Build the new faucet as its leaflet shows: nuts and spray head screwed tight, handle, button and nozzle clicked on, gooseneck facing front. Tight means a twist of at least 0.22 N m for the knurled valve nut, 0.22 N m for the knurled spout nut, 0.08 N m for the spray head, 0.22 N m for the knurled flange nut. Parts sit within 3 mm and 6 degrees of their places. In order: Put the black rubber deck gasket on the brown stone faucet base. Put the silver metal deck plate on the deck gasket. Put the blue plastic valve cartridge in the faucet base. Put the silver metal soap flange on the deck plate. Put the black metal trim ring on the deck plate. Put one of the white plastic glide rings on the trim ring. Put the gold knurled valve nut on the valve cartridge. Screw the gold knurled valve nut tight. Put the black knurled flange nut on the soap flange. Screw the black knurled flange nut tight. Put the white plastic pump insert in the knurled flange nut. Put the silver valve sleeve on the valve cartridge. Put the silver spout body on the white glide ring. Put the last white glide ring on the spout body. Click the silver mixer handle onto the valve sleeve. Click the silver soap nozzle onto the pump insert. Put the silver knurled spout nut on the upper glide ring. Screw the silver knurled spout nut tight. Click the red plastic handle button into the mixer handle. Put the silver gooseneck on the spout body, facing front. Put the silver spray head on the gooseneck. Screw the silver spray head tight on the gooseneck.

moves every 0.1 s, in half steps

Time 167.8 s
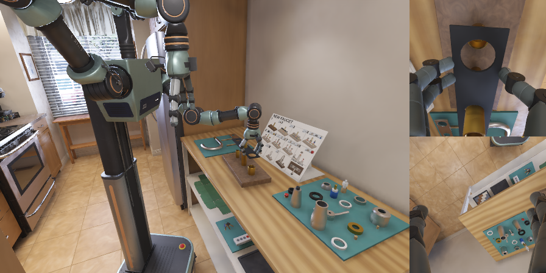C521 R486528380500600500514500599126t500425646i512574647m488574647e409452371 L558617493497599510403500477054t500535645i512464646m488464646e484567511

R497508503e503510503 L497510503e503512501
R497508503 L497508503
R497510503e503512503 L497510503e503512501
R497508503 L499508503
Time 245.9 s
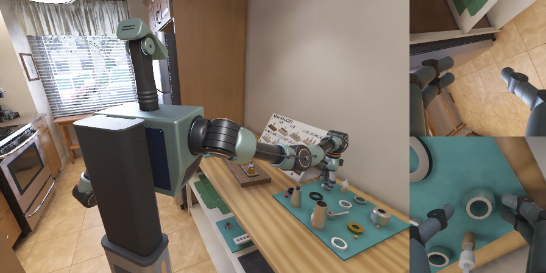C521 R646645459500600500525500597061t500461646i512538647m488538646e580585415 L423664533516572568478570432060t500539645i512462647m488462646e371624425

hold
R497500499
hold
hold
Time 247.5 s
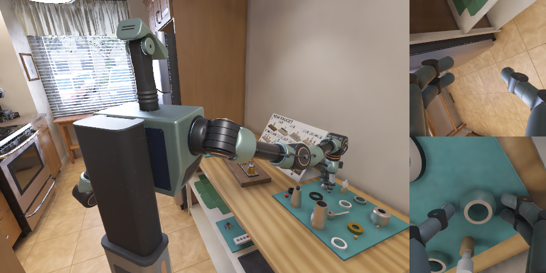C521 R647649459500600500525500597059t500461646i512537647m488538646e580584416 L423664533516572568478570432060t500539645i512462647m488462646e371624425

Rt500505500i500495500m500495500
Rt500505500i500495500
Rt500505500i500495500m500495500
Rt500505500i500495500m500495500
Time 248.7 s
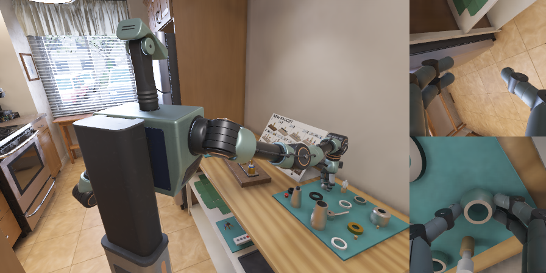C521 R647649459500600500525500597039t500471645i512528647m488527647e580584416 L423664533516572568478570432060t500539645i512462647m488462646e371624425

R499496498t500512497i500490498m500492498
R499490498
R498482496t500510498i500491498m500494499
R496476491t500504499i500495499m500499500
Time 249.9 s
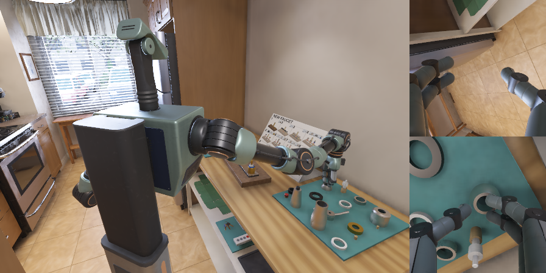C521 R646643456500600499524501597016t500484644i512517645m488518645e580587411 L423664533516572568478570432060t500539645i512462647m488462646e371624426

Rt500505498i500495499m500495499
Rt500497503i500502502m500502502
Rt500498503i500499502m500499502
Rt500499503m500499502
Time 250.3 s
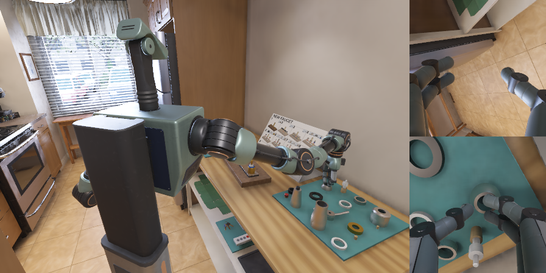C521 R646643456500600499524501597013t500485645i512515646m488516646e580587411 L423664533516572568478570432060t500539645i512462647m488462646e371624425

R498494501t500503501i500496501m500496501 L498496501
R497484499t500505500i500495500m500495500e500484504 L497486499e503488501
R497472499t500505500i500495500m500494500e499472503 L499472498e503474501
R497460497t500505500i500494500m500494500e499460503 L499460498e503462501
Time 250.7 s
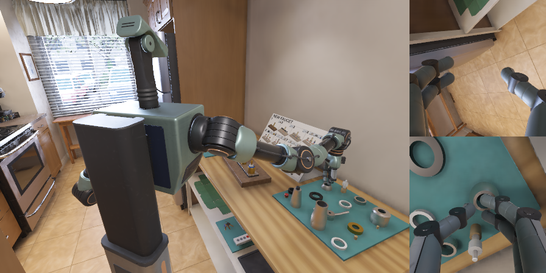C521 R646640456500600499524501597004t500489646i512510647m488511647e580584411 L423661533516572568478570432060t500539645i512462647m488462646e371622426

R497452497t500505500i500495500m500494500e501456502 L497452499e499458503
R497440499t500502499i500498499m500498499e501452502 L497442499e496454506
R497446499t500508496i500494497m500493497e501454502 L497448499e497456503
R497452499t500513494i500490495m500490495e499456503 L497454499e501458502
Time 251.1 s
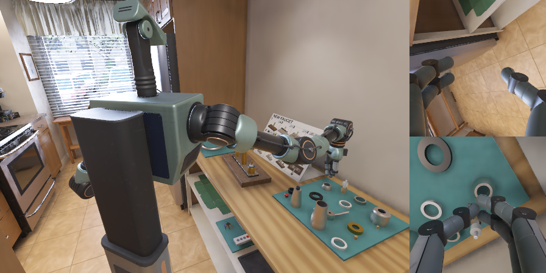C521 R646631456500600499524501597000t500493645i512506646m488506647e581575411 L423652533516572568478570432060t500539645i512462647m488462646e371612426

R497454499t500514493i500489495m500489495e500454504 L497456499e503458501
R497454499t500512494e500456504 L499456498e503458501
R497454499i500491496e499456503 L499456498e503458501
R497456499e499456503 L497458499e503458501
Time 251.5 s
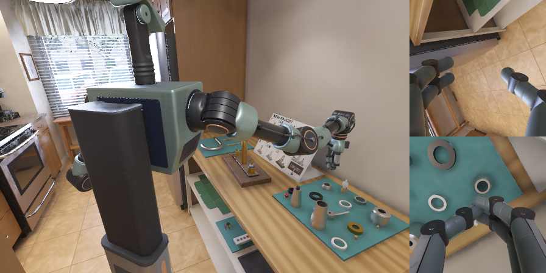C521 R646620456500600499524501597000t500498643i512503645m488503645e581566411 L423641533516572568478570432060t500539645i512462647m488462646e371603426

R497456497e499456503 L497460499e503458501
R497452499e499454503 L497454499e501458502
R497454499e499456503 L497456499e501458502
R497454499e499456503 L497456499e501458502
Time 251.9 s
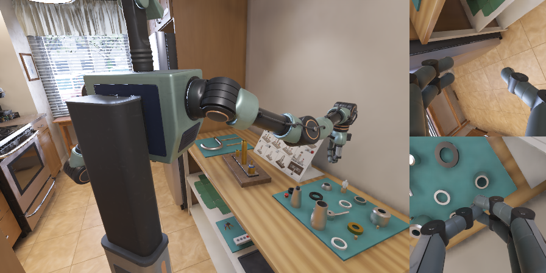C521 R646611456500600499524501597000t500498643i512503645m488503645e581556411 L423632533516572568478570432060t500539645i512462647m488462646e370594426

R497458497e499458503 L497458499e503460501
R497456497e499456503 L499456498e503458501
R497458497e499456503 L497458499e504458500
R497462499e498456505 L497464499e506458500
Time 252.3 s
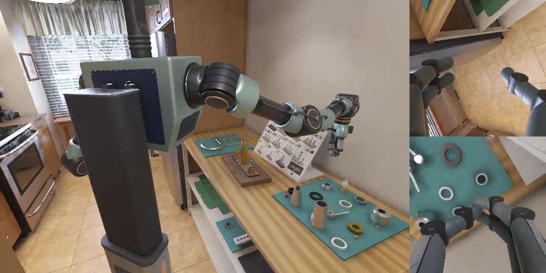C521 R646604456500600499524501597000t500498643i512503645m488503645e581548411 L423625533516572568478570432060t500539645i512462647m488462646e371585426

R497472499e498462505 L497474499e506466498
R497484499
hold
L499498498
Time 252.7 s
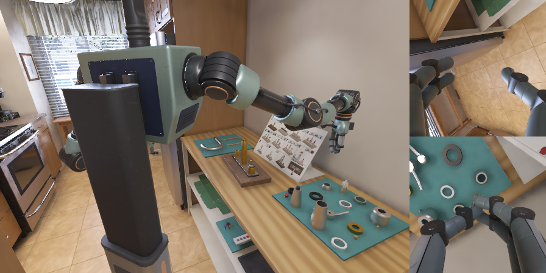C521 R646599456500600499524501597000t500498643i512503645m488503645e580543411 L423621533516572568478570432060t500539645i512462647m488462646e371581425

hold
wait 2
Rt500504498i500497499m500497499
Rt500483507i500516506m500513505
Rt500458510i500542508m500538508
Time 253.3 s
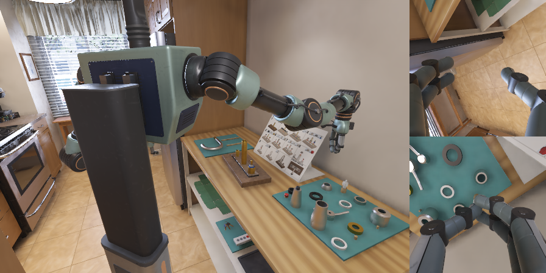C521 R646599456500600499524501597000t500496645i512505646m488505646e580543411 L423621533516572568478570432060t500539645i512462647m488462646e371581425

R497496499t500437504i500562503m500562503
Rt500444497m500558497
Rt500465493i500530495m500536494
Ri500518494m500518494
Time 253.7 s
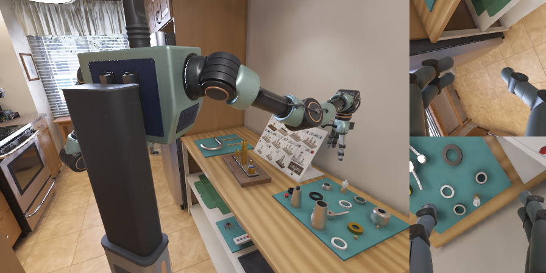C521 R646599456500600499524501597116t500432649i512564650m488567649e580543411 L423621533516572568478570432060t500539645i512462647m488462646e371581425

Rt500493497i500510496
Rt500498498i500505497m500502498 L497498499
R496494495t500503499i500497499m500496500
R497492493t500506500i500494500m500493500
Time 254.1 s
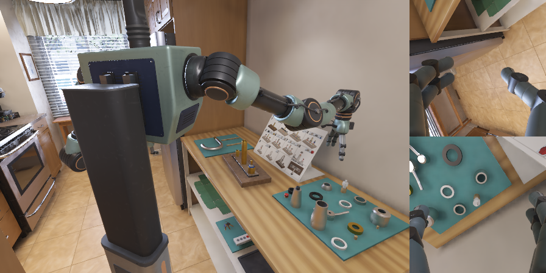C521 R646599456500600499524501597126t500427646i512571647m488571647e580543410 L423620533516572568478570432060t500539645i512462647m488462646e371581425

R497488488t500513500i500488500m500488500
R497484486i500488500m500489500
R496484484t500508500i500489500m500489500
R496486484t500505500i500489500m500489500
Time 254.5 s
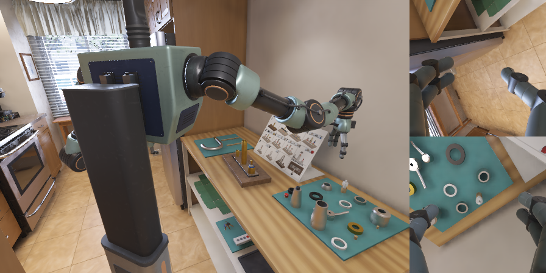C521 R646597454500600499524501597101t500440646i512558647m488558647e581544407 L423620533516572568478570432060t500539645i512462647m488462646e371581425

R497488486t500505500i500489500m500489500
R498490490t500506499i500489499m500489499
R497492493t500507500i500489495m500489495
Rt500508499i500488489m500488490
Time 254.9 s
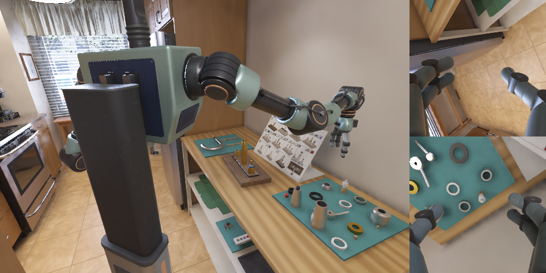C521 R646595452500600499524501597084t500446646i512546646m488547646e581544405 L423620533516572568478570432060t500539645i512462647m488462646e371581425

Rt500508499i500494493m500494493
Rt500509496i500496493m500496493
Rt500509492i500497495m500497494
Rt500509490
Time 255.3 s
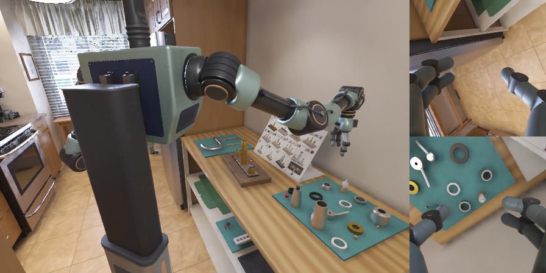C521 R646595451500600499524501597064t500456644i512536637m488537637e581544405 L423620533516572568478570432060t500539645i512462647m488462646e371581425

Rt500505493
R497500499t500503495 L497502499
R497510499t500502496e500510504 L497512499e501512502
R497522499t500501502i500498499m500498500e500524504 L497524499e501526502
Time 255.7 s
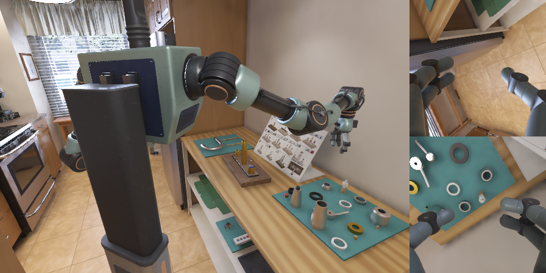C521 R646596451500600499524501597053t500464634i512534634m488534633e581545405 L423622533516572568478570432060t500539645i512462647m488462646e371581425

R497534499t500498503i500500499m500499500e500536504 L497534499e501538502
R497542499t500500499m500500501e499542503 L497544499e503544501
R497552499i500501500m500501500e499546503 L497554499e506546498
R497548499t500502497e499544503 L497550499e504544498
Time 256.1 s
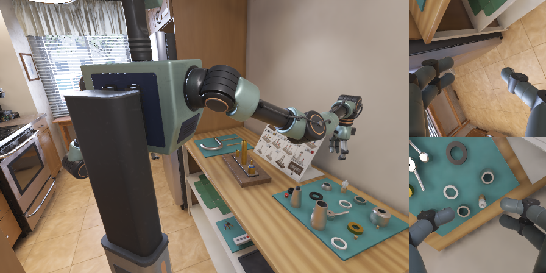C521 R646604452500600499524501597053t500464634i512533633m488534633e581554405 L423629533516572568478570432060t500539645i512462647m488462646e372590425

R497542499e499542503 L499542498e503544501
R497538499e501542502 L499538498e501544502
R497538497e501544502 L497542499e501544502
R497540497e499542503 L497542499e501544502
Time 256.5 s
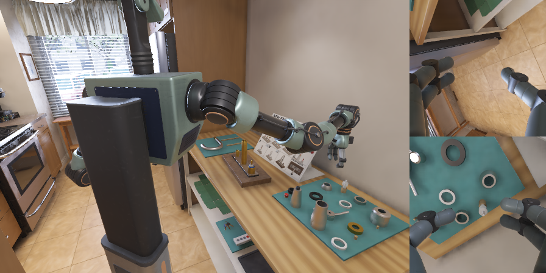C521 R646614452500600499524501597052t500465632i512534633m488534633e581563405 L423639533516572568478570432060t500539645i512462647m488462646e372599425

R497542499e499542503 L497542499e503544501
R497540499e500542504 L499540498e501544502
R497538499e501542502 L497540499e501544502
R497538499e501542502 L497542499e501544502
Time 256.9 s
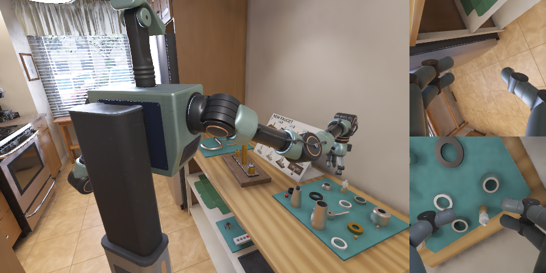C521 R646623452500600499524501597052t500465632i512534633m488534633e581572405 L423648533516572568478570432060t500539645i512462647m488462646e372608425

R497538499e499540503 L497540499e501542502
R497540499e499542503 L499542498e503544501
R497540499e499542503 L499542498e503544501
R497542499e499542503 L497542499e501544502
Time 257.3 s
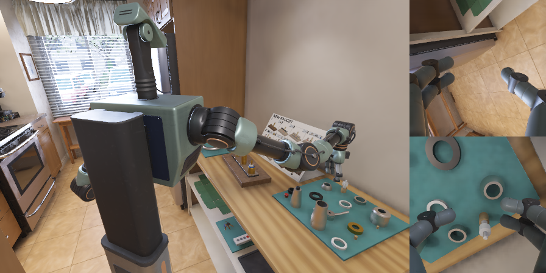C521 R646633452500600499524501597052t500465632i512534633m488534633e581581405 L423659533516572568478570432060t500539645i512462647m488462646e372617425

R497538499e501540502 L497538499e499542503
R497536499e501540502 L497538499e499542503
R497530497e501540502 L497532499e499542503
R497520497e503532501 L498522501e498534505
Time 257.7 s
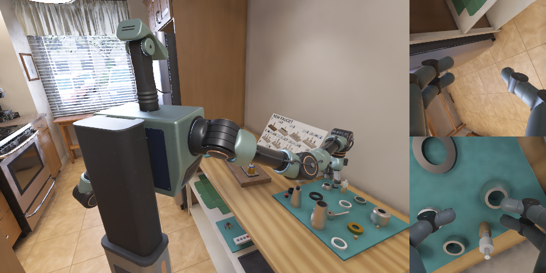C521 R646641452500600499524501597052t500465632i512534633m488534633e581590405 L423667533516572568478570432060t500539645i512462647m488462646e372626425

hold
L497502499
hold
hold
